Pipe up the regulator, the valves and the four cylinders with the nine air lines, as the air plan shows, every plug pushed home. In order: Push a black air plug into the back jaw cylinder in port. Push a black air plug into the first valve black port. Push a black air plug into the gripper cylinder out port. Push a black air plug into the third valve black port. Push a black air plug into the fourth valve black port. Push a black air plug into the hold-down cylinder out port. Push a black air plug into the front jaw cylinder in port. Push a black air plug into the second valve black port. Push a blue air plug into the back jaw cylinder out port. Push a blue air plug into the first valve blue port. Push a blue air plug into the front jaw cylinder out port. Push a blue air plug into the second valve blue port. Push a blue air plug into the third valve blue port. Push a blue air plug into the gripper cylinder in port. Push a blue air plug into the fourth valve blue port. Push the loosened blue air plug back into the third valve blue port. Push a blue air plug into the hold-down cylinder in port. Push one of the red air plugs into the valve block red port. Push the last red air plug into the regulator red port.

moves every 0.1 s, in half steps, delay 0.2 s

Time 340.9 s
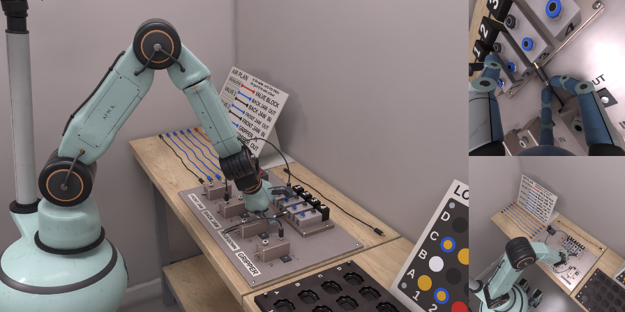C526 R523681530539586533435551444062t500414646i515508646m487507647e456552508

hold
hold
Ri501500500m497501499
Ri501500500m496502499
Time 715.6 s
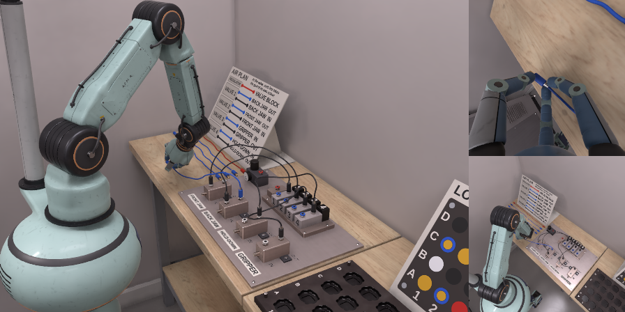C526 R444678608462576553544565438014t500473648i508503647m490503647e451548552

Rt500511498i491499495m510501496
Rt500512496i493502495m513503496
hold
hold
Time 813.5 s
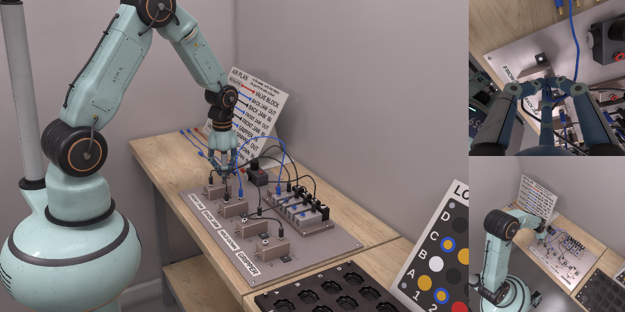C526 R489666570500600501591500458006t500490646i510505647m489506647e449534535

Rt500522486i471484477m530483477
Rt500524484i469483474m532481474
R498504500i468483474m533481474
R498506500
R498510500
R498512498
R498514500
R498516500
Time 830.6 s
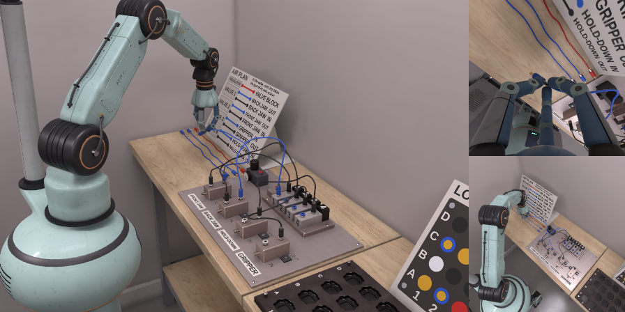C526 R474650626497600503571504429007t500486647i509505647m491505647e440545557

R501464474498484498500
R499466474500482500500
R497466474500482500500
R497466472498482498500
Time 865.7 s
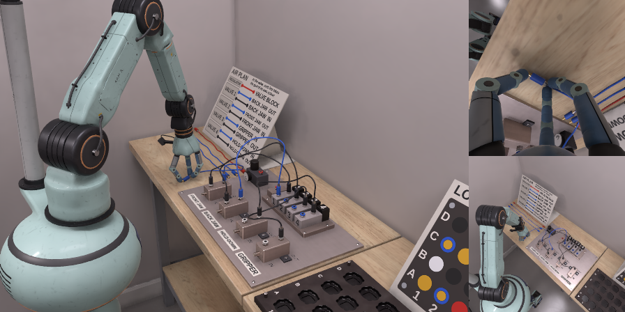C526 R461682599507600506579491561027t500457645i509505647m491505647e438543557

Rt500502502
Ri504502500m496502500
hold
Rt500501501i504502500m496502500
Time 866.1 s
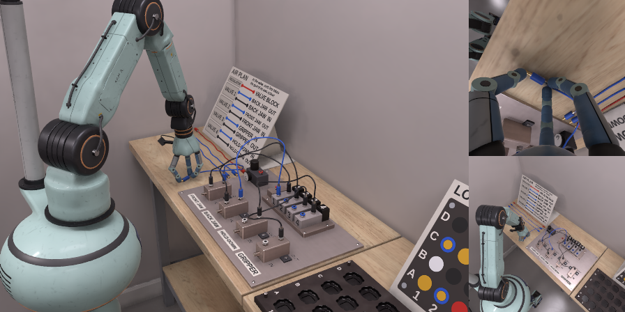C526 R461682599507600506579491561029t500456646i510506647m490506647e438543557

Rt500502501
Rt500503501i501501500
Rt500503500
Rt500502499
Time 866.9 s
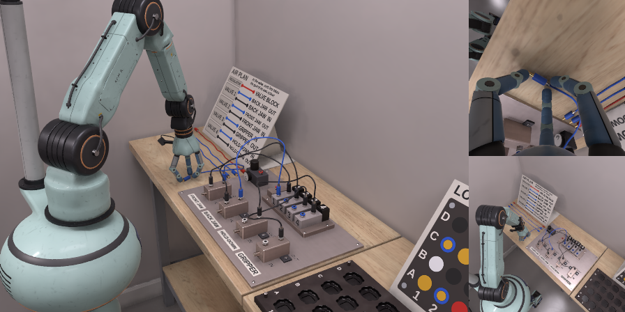C526 R461682599507600506579491561032t500459646i513508647m487508647e438543557

Rt500499501
hold
Rt500501501
R502494502
R506490503
R504492504
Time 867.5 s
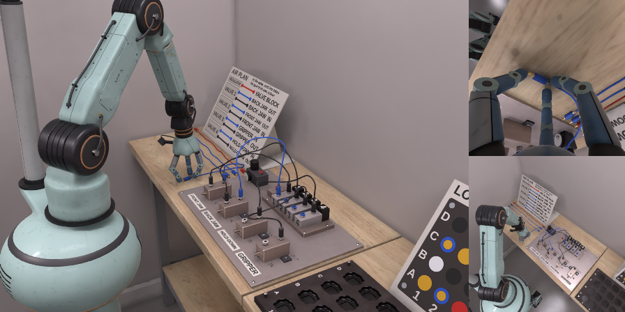C526 R461682599507600506579491561033t500456646i513508647m487508647e438543557

hold
R500500500
hold
hold
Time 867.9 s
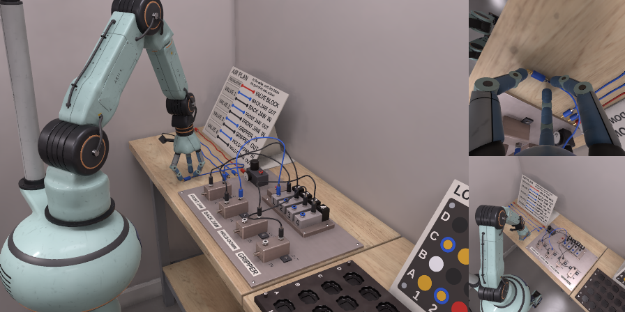C526 R461680599507600506579491561033t500457647i513508647m487508647e438543556

R504498502498506500500
R507496505498512500500
R505498506498510500500
hold
R500504500
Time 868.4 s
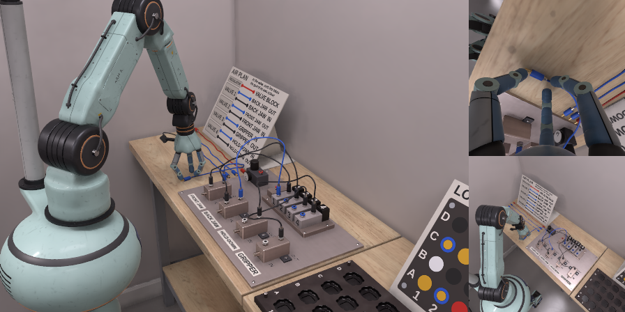C526 R462680600507600504582492556033t500457647i513508647m487508647e438543557

R500506500
R500508500
R502508500
R500506500
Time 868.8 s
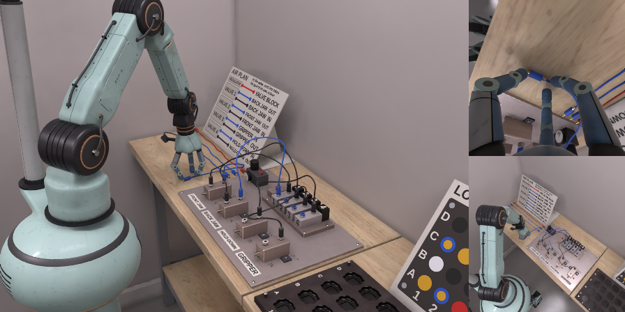C526 R462681600507600504582492556033t500457647i513508647m487508647e439544557

R500502500t500501500
hold
Rt500502500
Ri495497500m505497500
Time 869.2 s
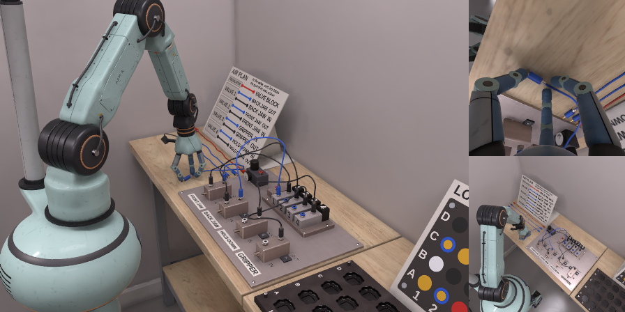C526 R462682600507600504582492556033t500457647i513508647m487508647e439544558

hold
hold
Rt500500499
Rt500499500
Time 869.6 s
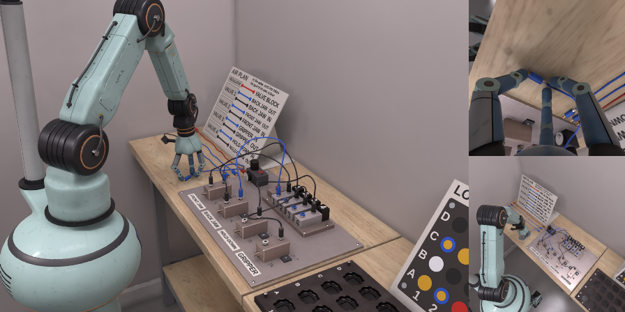C526 R462682600507600504582492556026t500458647i509505647m491505647e439544558

Rt500498500
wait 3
Rt500500501
Rt500501501
Rt500502501
Rt500502500
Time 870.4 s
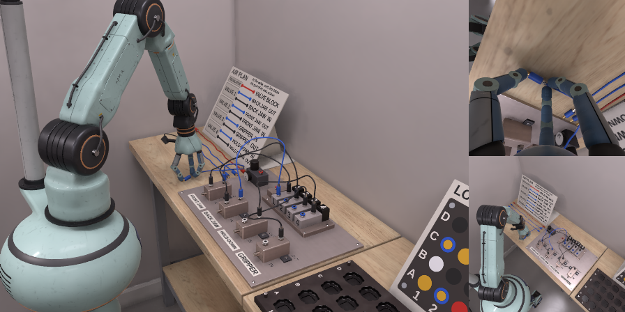C526 R462682600507600504582492556026t500457647i509505647m491505647e439544558

Rt500502499
Rt500501498
Rt500500498
Rt500499498i503502500m497502500
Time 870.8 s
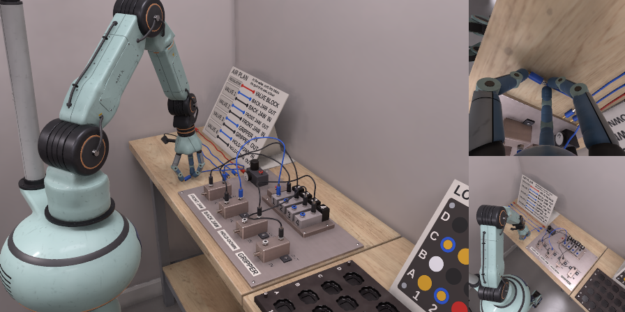C526 R462682600507600504582492556025t500458646i509505647m491505647e439544558

Rt500499499
Rt500499501
Rt500499502
hold
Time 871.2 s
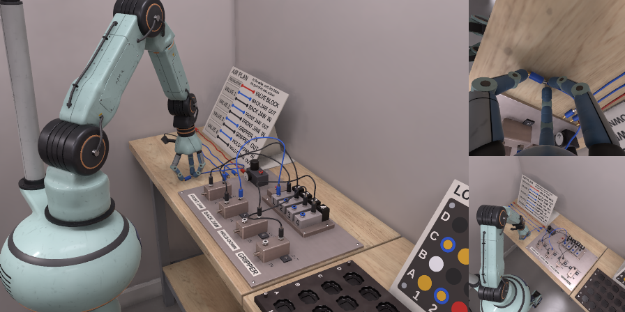C526 R462682600507600504582492556030t500457645i511507647m489506647e439544558

hold
Rt500501501
hold
Rt500502501
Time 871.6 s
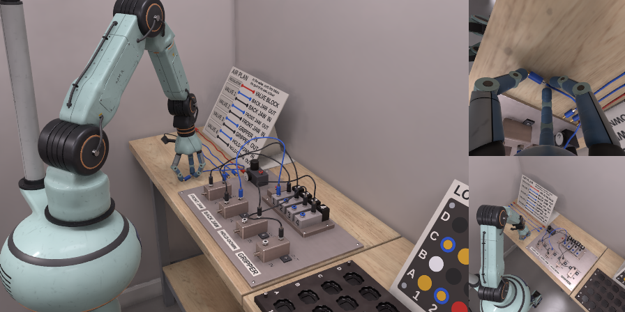C526 R462682600507600504582492556031t500457647i512507647m488507647e439544558

Rt500501500
Rt500501499
Rt500500498
Rt500499498
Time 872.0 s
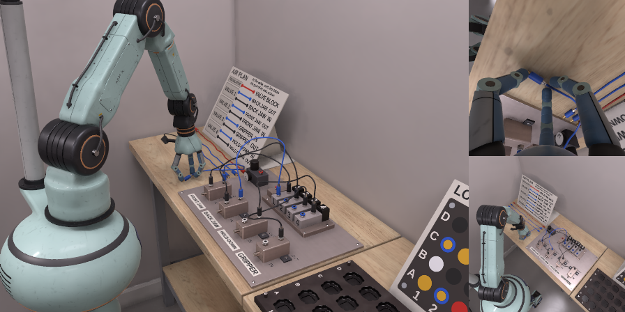C526 R462682600507600504582492556030t500458647i512507647m488507647e439544558

Rt500498498
R502502500498500504500t500497499
R502504502495500509500t500499501
R502504502495500509500
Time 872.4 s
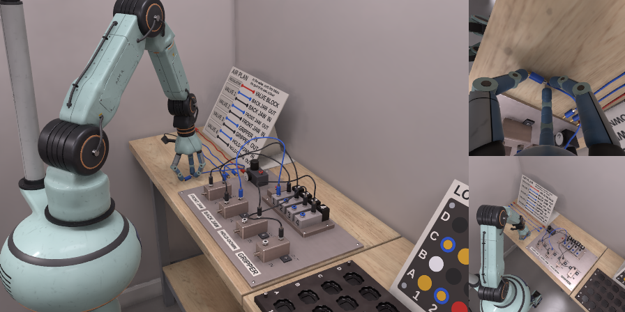C526 R462682600506600503582493556031t500456645i512507647m488507647e439545558

hold
Rt500502502
Rt500503502
Rt500501501i497498499m503498499
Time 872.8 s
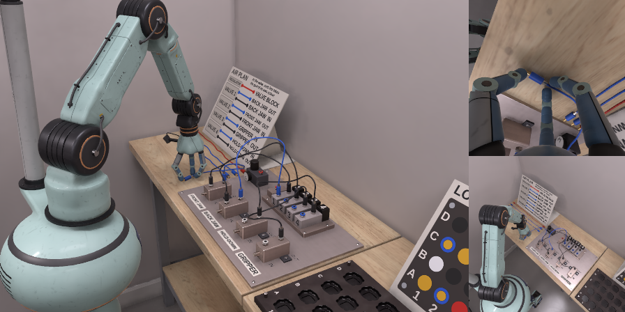C526 R463682600502600501583498556031t500456646i512507647m488507647e440546558

Rt500503500m503498500
Rt500501499
Rt500501497i498499500
Rt500499497
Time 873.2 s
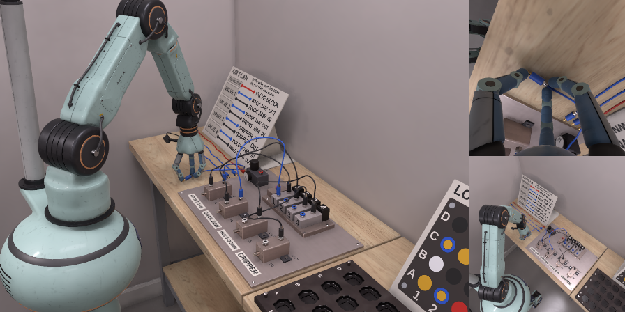C526 R463682600502600501583498556026t500458647i510506646m490505647e440546558

Rt500498498
Rt500498501
hold
hold
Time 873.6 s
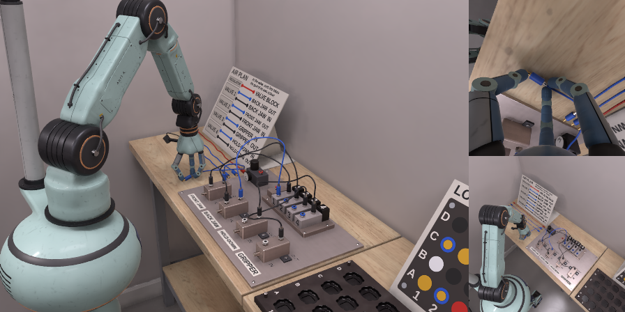C526 R463682600502600501583498556027t500457646i509505647m490505647e440546558

hold
R500494500
R500488500
R500480500
R502476502
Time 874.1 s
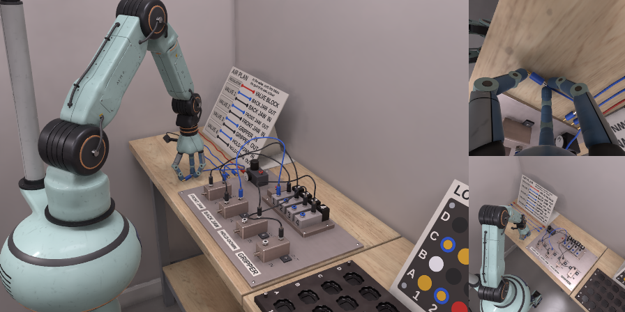C526 R463681600502600501583498556027t500457646i509505647m490505647e440545558

R502472502
R502474502
R504474502
R504476502
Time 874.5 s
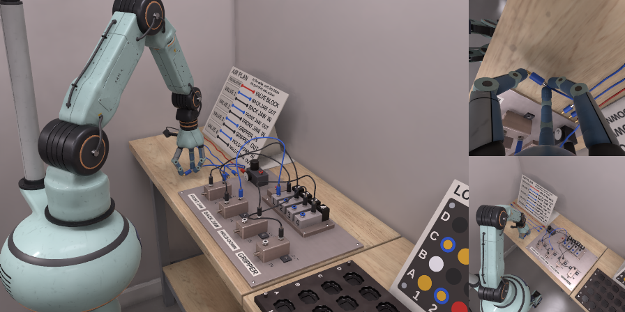C526 R463675600502600501582498557027t500457646i509505647m490505647e439542555

R502482502
R502488502
R502492502
hold
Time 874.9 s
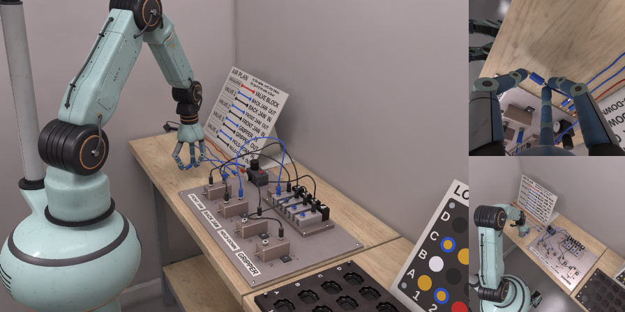C526 R464671601502600501583498556027t500457646i509505647m490505647e438540553

hold
hold
hold
Rt500514501
Rt500513502
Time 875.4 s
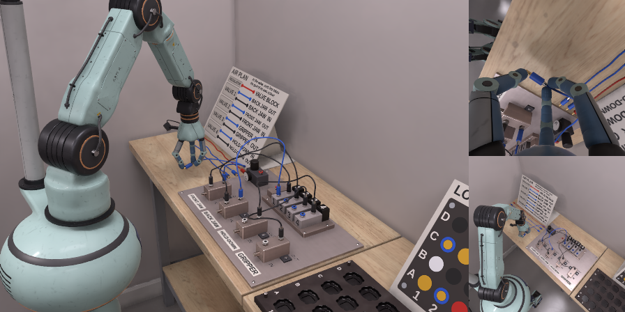C526 R464671601502600501583498556027t500457646i509505647m490505647e438540553

Rt500514501
Rt500513499
hold
hold
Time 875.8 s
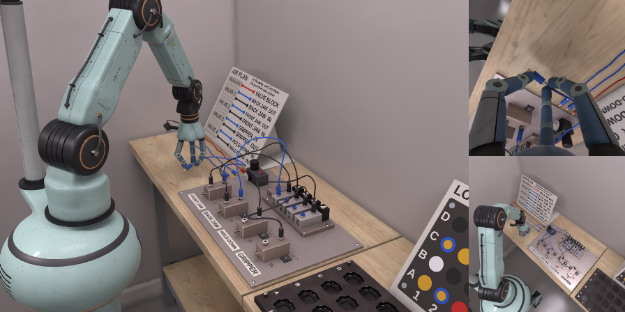C526 R464671601502600501583498556018t500471648i509505647m490505647e438540553

hold
hold
hold
hold
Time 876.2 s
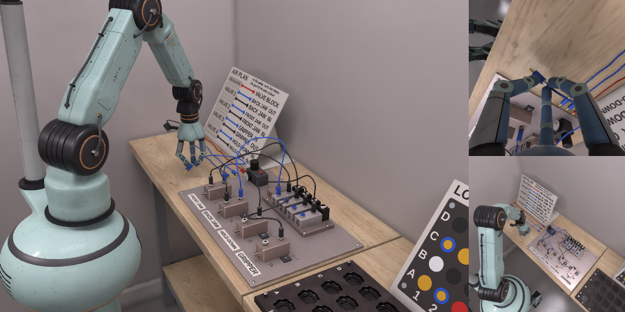C526 R464671601502600501583498556012t500479647i509505647m490505647e438540553

Rt500506500
hold
hold
hold
hold
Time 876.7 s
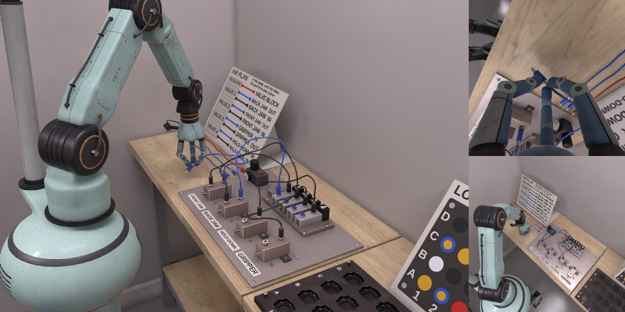C526 R464671601502600501583498556009t500484647i509505647m490505647e438540553

hold
hold
hold
hold
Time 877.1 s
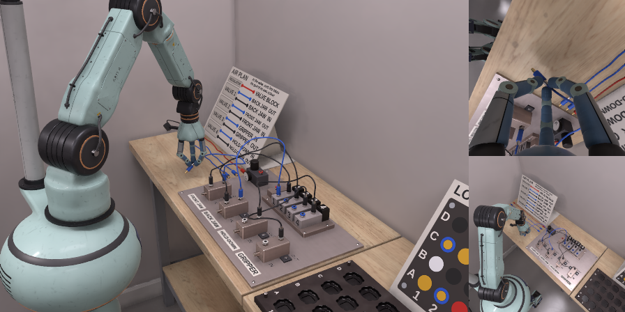C526 R464671601502600501583498556009t500484647i509505647m490505647e438540553

hold
hold
Ri498499500m503499499
hold
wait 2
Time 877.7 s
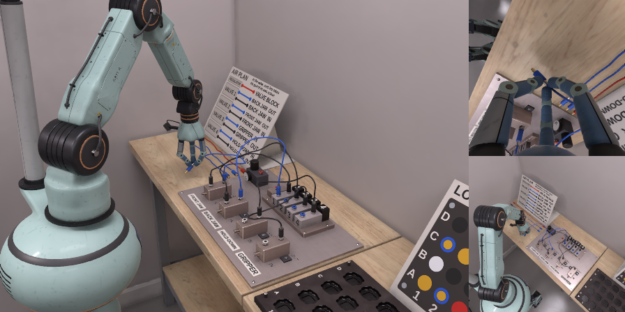C526 R464671601502600501583498556008t500484647i509505647m491505647e438540553

hold
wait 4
R500492500
R500480498498498502500
R500470496
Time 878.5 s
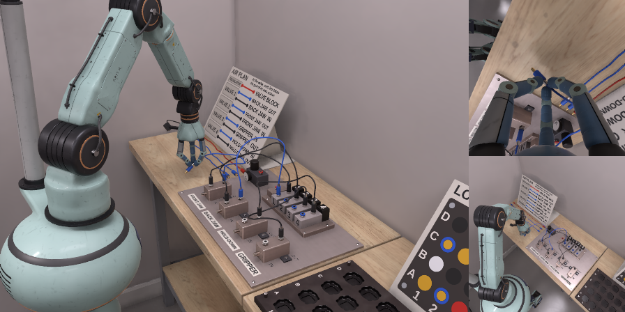C526 R464671601502600501583498556008t500484647i509505647m491505647e438540553

R499464494498498502500
R499460494498498502500
R499460494498496502500
R501460492498496504500
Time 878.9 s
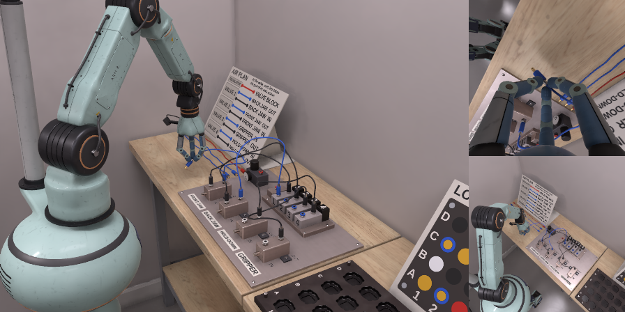C526 R464664600500600500582500558008t500484647i509505647m491505647e436536549

R501462490
R501464490498498502500
R503464490496496502500
R505462489498494502500
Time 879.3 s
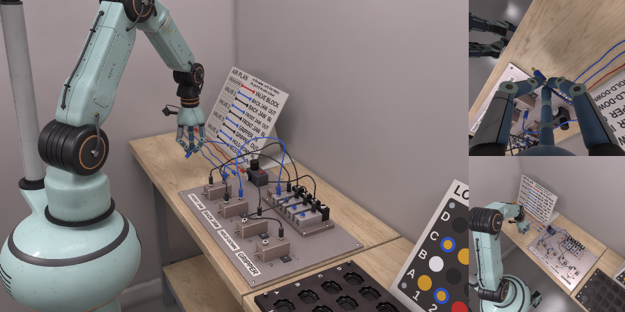C526 R464655598498600499580502560008t500484647i509505647m491505647e434532544

R505462487500494500500
R505462487500494500500
R507462487500492500500
R506462485500490500500
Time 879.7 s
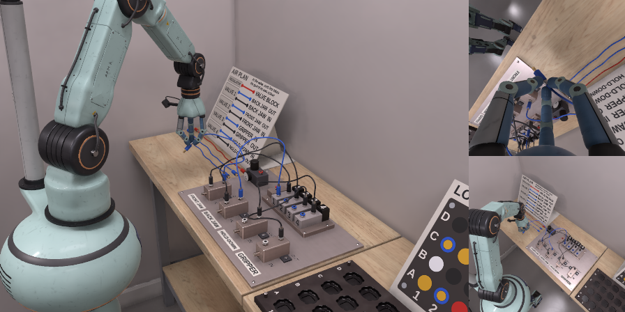C526 R465647595498600499578502563008t500484647i509505647m491505647e432528539

R504464483500492500500
R506464483500492498500
R508464483500492498500
R508464483502492500500
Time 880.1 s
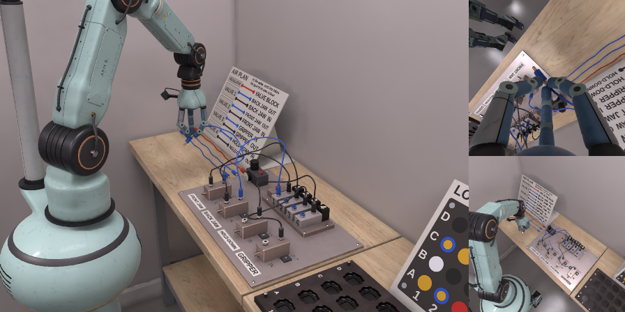C526 R466638592499600499573502568008t500484647i509505647m491505647e429525533

R510464483500492500500
R512464481500492498500
R512466481500492498500
R510466479500492500500
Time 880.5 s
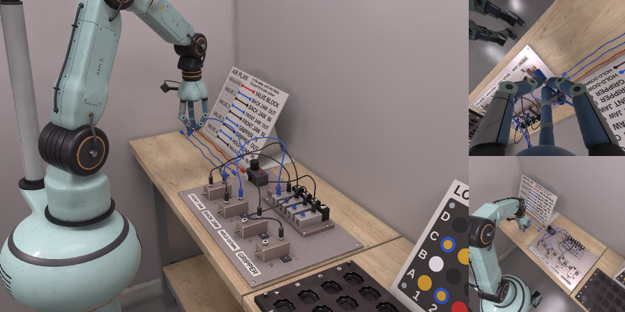C526 R468631588499600500569501572008t500484647i509505647m491505647e427522527

R510466479500492500500
R510476483500494500500
R507484489500496500500
R504492496
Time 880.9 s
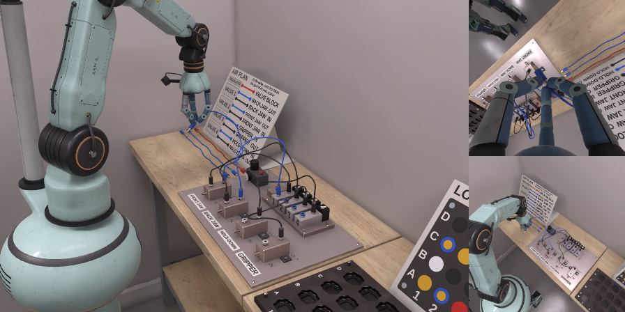C526 R470624584500600500565500576008t500484647i509505647m491505647e425520522

hold
hold
hold
hold
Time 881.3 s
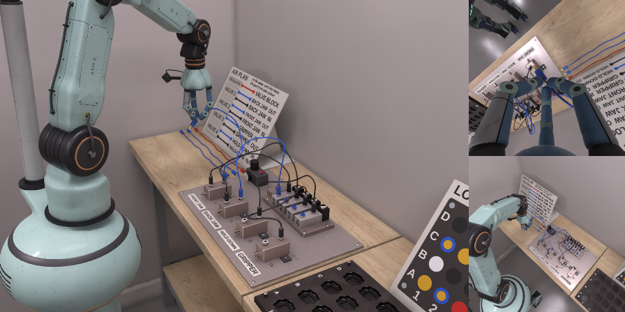C526 R471623583500600500564500577008t500484647i509505647m491504647e425520522

hold
hold
R503496494500498500500
R509490487502496500500
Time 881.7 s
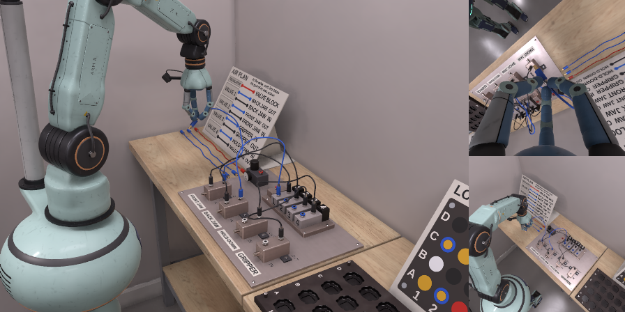C526 R471623583500600500564500577008t500484647i509505647m491504647e425520522

R514484480502494498500
R515480476502492498500
R517478476502492500500
R519478476500492500500
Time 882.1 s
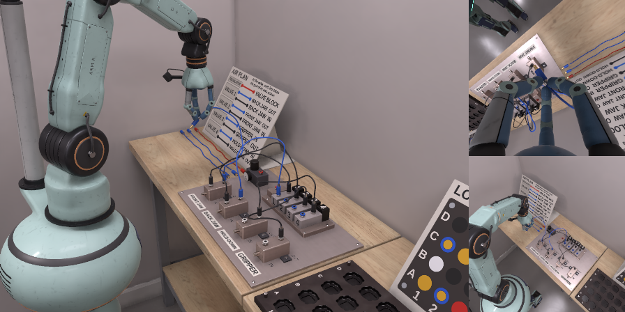C526 R473620579500600501560499580008t500484647i509505647m491504647e423519519

R519478474500492498500
R519478474502492498500
R519480474502490500500
R521482473500490500500
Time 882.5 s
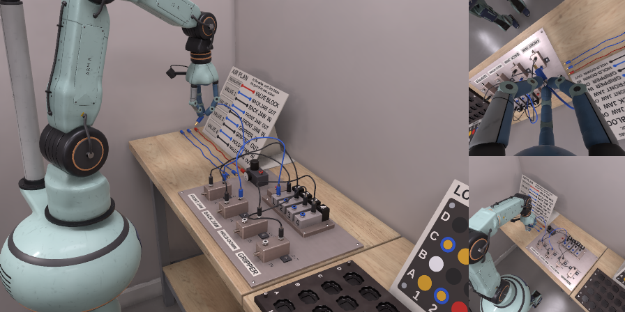C526 R477615574501600502556498583008t500484647i509505647m491504647e422517515

R523484473500492498500
R521484473502492498500
R521486471502492498500
R523488471500490498500
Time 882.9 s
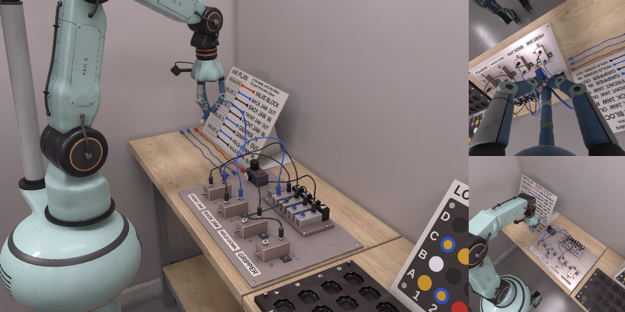C526 R482611568501600504550496587008t500484647i509505647m491504647e421517512

R525490473500490500500
R525490473502490500500
R525492471504490498500
R525494471504490498500i497499498
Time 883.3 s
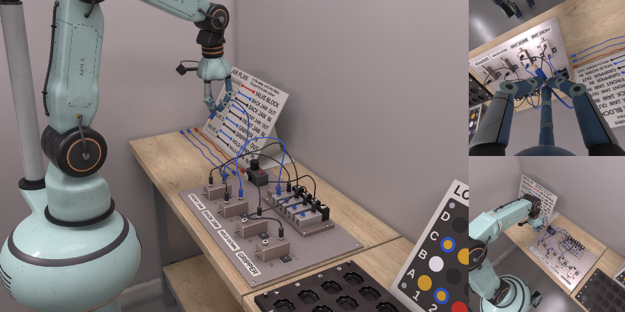C526 R487609563501600505544495590008t500484647i509505648m491504647e421517510

R527496471506488497500i496498497
R529496475508488497500i494497497
R530496477508490497500i493497496
R530496479506490497500i492497496
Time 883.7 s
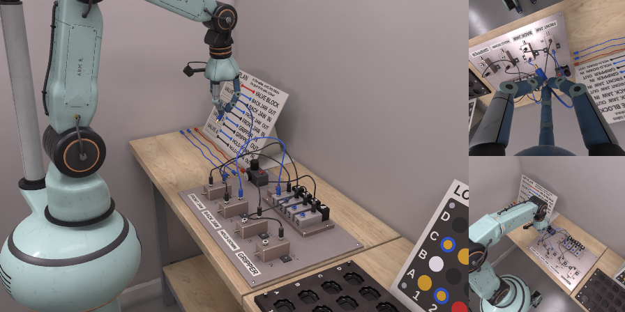C526 R493608557502600509536490593007t500484647i508504647m491504647e421516509

R530498479506488497500t500501500i491497496
R530498479508488497500i490497496
R532498478508490497500t500502499
R534498478506490497500
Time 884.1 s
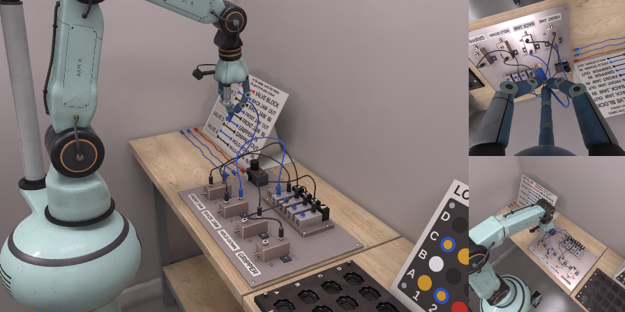C526 R499607552503599515528485595006t500484647i507504647m491504647e423517508

R534498480506488497500t500502499i493498496
R534498480508488497500t500501500i495498497
R534498480508490497500t500500501i497499497
R534500480508490497500t500499501i498499497
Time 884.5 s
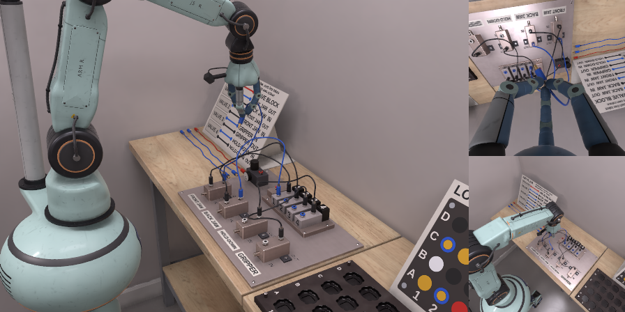C526 R506606548503598520519480596005t500486646i505504647m490504647e427518508

R532502482510488499500t500498501i500500499
R532502482512488499500t500497500
R532504482514488498500t500497500i499500500
R534508482514488498500i499500500
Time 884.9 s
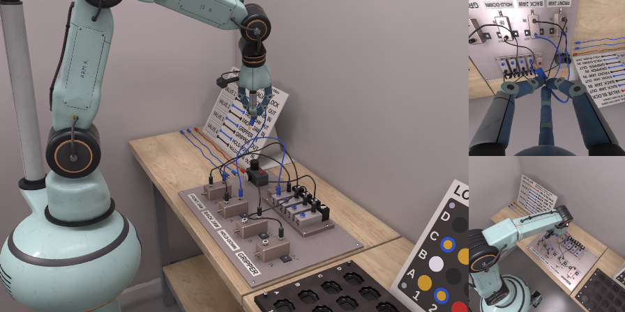C526 R514606544502596527511472596006t500485647i508504646m491504647e433519508

R534512484514490500500t500501500
R534514484514490500500
R535516486514490500500
R533518488514490500500
